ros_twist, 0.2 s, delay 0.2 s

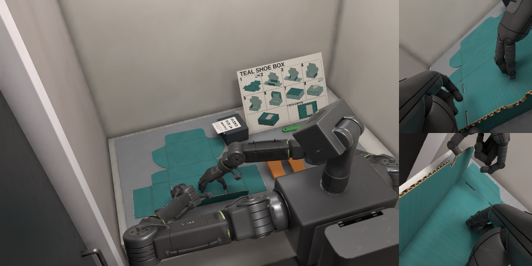R 462 236 26, 0 2 -100, 16 99 2, 81, tips 13 -7 103, 17 89 104, 3 90 105, -11 90 102, -23 88 86. L 410 364 70, 14 2 -99, -98 -12 -14, 26, tips 16 -12 90, 13 -66 91, 5 -37 63, -8 -34 55, -18 -33 50. Base. Camera -482 440 1203, 73 -13 -67, -26 -96 -9

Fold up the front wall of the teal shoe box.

right_twist: {linear: {x: 0.000, y: 0.000, z: 0.000}, angular: {x: 0.00, y: 0.00, z: 0.00}}
right_gripper: {position: 0.081}
right_thumb: {thumb_x: 0.000, thumb_y: 0.000, thumb_z: 0.000}
right_index: {index_x: 0.000, index_y: 0.000, index_z: 0.000}
right_middle: {middle_x: 0.000, middle_y: 0.000, middle_z: 0.000}
right_ring: {ring_x: 0.000, ring_y: 0.000, ring_z: 0.000}
right_little: {little_x: 0.000, little_y: 0.000, little_z: 0.000}
left_twist: {linear: {x: -0.021, y: -0.006, z: -0.019}, angular: {x: 0.00, y: 0.00, z: 0.00}}
left_gripper: {position: 0.025}
left_thumb: {thumb_x: 0.000, thumb_y: 0.000, thumb_z: 0.000}
left_index: {index_x: 0.000, index_y: 0.000, index_z: 0.000}
left_middle: {middle_x: 0.000, middle_y: 0.000, middle_z: 0.000}
left_ring: {ring_x: 0.000, ring_y: 0.000, ring_z: 0.000}
left_little: {little_x: 0.000, little_y: 0.000, little_z: 0.000}
cmd_vel: {linear: {x: 0.000, y: 0.000}, angular: {z: 0.00}}
